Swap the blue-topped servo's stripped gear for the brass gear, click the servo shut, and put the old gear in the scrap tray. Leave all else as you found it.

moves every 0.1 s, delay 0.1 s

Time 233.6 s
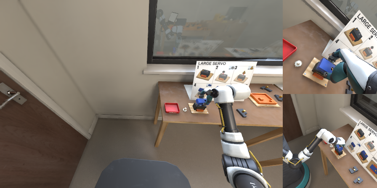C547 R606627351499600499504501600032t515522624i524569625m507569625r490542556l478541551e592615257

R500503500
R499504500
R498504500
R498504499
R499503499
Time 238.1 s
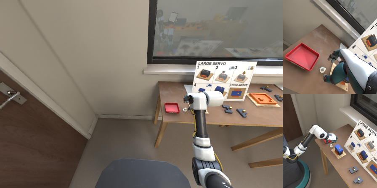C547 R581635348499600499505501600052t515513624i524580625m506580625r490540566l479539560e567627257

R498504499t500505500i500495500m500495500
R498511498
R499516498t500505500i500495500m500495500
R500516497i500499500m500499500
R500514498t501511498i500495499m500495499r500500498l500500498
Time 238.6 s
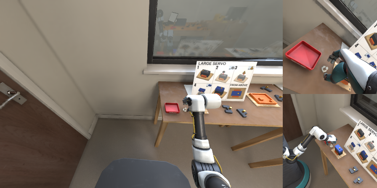C547 R581641347499600499505501600042t515519624i524575625m506575625r490540566l479539560e566629254

R499510498t500503500i500498500m500498500r499500500l501500500
R499505499t500509498i500494499m500495499r500500498l500500498
Rt499496501i500501501m500501501r500500501l500500501
hold
Rt500494501
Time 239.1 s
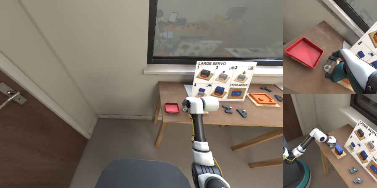C547 R581644347499600499505501600033t515524624i524572625m506572625r490540565l478539559e566629252

Ri500501500
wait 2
Rt500506500i500494500m500495500
hold
Ri500494500m500495500
Rt500504500i500493500m500495500
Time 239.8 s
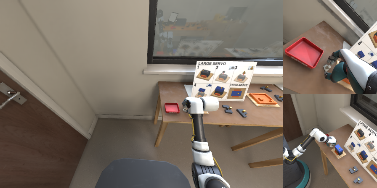C547 R581644347499600500505501600030t515524624i524569626m506570626r490540566l478539560e566629252

Rt500504500i500493500m500495500
Rt500504500i500493500m500495500
Rt500504500i500493500m500495500
Rt500504500i500493500m500495500
Rt500505500i500493500m500494500
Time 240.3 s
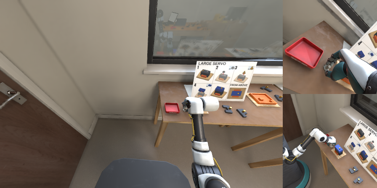C547 R581644347499600500505501600014t515531624i524558626m506561626r490540566l478539560e566629252

Rt500505500i500494499m500494500
Rt500505500m500494500
Rt500501499m500499499
Rt500505498i499497499m500498498l501500499
Rt500510496i499495498m500496497r500500497l501500497
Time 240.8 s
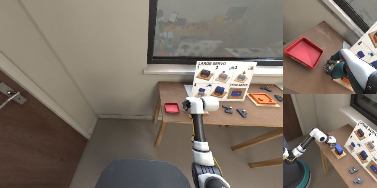C547 R581644347499600500505500600005t515534625i524551625m506556626r490540566l478539560e566629252

Rt501512496i498494498m500494497
Rr500500497l501500497
Rt501510497i499496499r500500497l501500497
hold
R499496499t500506498i499498499m500495498r500500497l500500498
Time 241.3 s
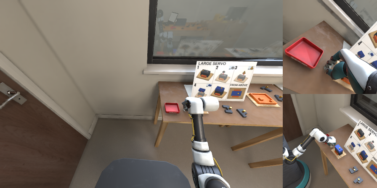C547 R581644347499600500505501600002t515536624i524550625m506556625r490540562l479539556e566629252

R498492499r500500497l500500498
R498485499
R498479499r500501498l500501498
R499477500
R499480500
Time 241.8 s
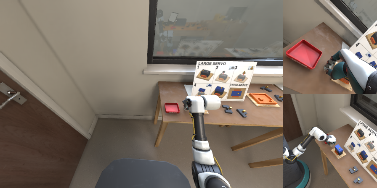C547 R580639347499600500505500600002t515536624i523550625m507556625r491540558l479540553e566629254

R500485499r499501499l500501499
hold
hold
Rr500502499
hold
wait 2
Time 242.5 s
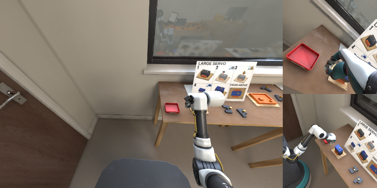C547 R581634347499600500505501600002t515536624i523550625m507556625r490543556l478541551e567627256

R491498501500497499500
R483499503500493499500
R474499504500489500500
R468499505500486500500
R463498506500483500500i500499500
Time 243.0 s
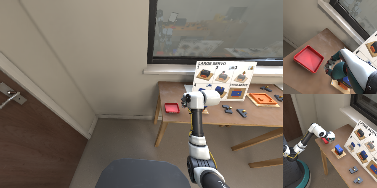C547 R572634349500600499491501600002t515536624i523550625m507556625r490543556l478541551e560628259

R462499505500483500500
R468508504500486500500
R477519502500490500500
R488522499
R495517498
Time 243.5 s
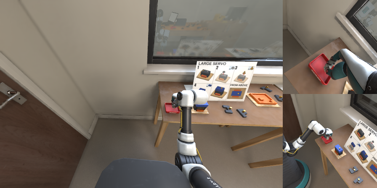C547 R558640351500600499470501595002t515536624i524550625m507556625r490543556l478541551e549628260

R499509498
hold
hold
hold
Rm499494497
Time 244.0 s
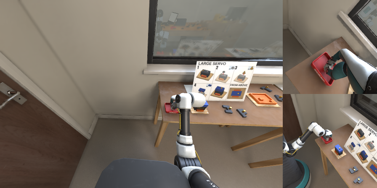C547 R558643351500600499470501595002t515536624i524550625m507556625r490543556l478541551e549629259

R499499500
hold
R499499500
hold
hold
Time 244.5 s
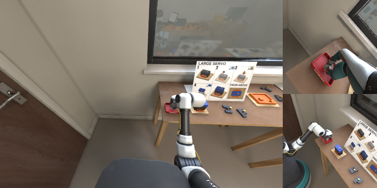C547 R558643351500600499470501595002t515536624i524550625m506556625r490543556l478541551e549629259

Rt500504499m500497499
Rt500501500i500500501m500500501
R500497499t500498500i500502500m500502500
R500496500t500496500i500505500m500504500
R500491500t500489500i501515499m500511499r500499502l500499502
R500484500t500488500i501521500m500512500r500500504l501497503
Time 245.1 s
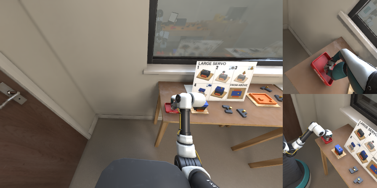C547 R558642351500600499470501595008t515532624i523550626m506559625r490543556l478541551e549629260

R500474499t500494500i500516499m500508500r500499504l500499505
R499469499t500499500r500497504l500499503
R499476499i500501500r500497504l501499503
Rr500499505l501500502
R499497499l501500502
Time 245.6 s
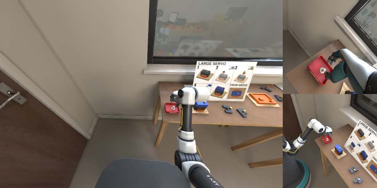C547 R558632351500600499470500595030t515524624i524569626m506569625r490540562l478539556e550627264

Rr500500502
Rr500500501l500500502
R500492497t500488500i500513500m500513500
R502480494t500476500i500525500m500524500
R506471485t500467499i500533499m500533500
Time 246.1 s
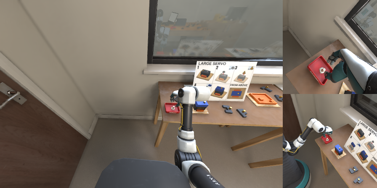C547 R559630350500600499470501595043t515518624i524576626m506576625r490540566l479539559e551626265

R509471474t500475499i500524499m500525500
R513475466t500486498
R514479464
R513484468
R509488474
